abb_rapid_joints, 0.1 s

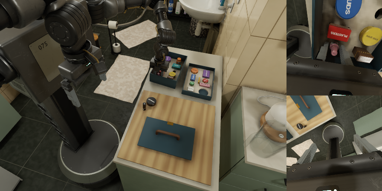R joints 131 19 -85 121 -84 42 -164, 371 -109 460, 0 0 -100, 0 -100 0, 110. L joints 84 69 -121 118 -58 -18 51, 345 446 40, 0 0 -100, 99 12 0, 34. Torso joints 775. Camera 692 -347 868, -32 56 -77, 86 51 0
T_ROB_R: MoveAbsJ [130.7,19.3,-84.8,121.1,-84.2,42.3,-164.2], vmax, fine, tool0;
T_ROB_R: g_MoveTo 110.0;
T_ROB_L: MoveAbsJ [84.0,69.5,-120.5,117.8,-58.0,-17.8,50.5], vmax, fine, tool0;
T_ROB_L: g_MoveTo 34.0;
Set_torso [775.2];

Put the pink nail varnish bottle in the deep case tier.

T_ROB_L: g_MoveTo 38.5;
